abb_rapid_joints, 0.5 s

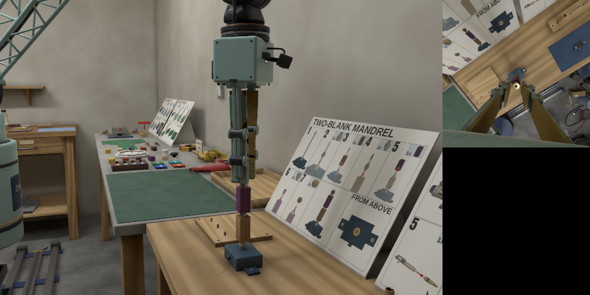R joints 51 55 58 0 67 -10, 668 -781 193, 0 1 -100, -65 -76 0, 30. Torso joints 176. Camera 394 -1458 346, 32 94 -15, 95 -32 0
MoveAbsJ [50.8,55.4,58.0,0.2,66.9,-10.3], vmax, fine, tool0;
g_MoveTo 29.5;
Set_torso [176.3];

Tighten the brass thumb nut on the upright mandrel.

MoveAbsJ [50.8,55.4,58.0,0.2,66.9,-24.7], vmax, fine, tool0;
